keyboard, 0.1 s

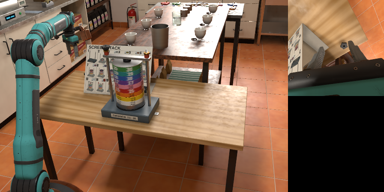R -494 674 1778, 0 100 0, -73 0 68, 64. Base. Camera 876, -3 49 87, 100 6 0

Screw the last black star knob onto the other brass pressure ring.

> d7 f19 w12 q6
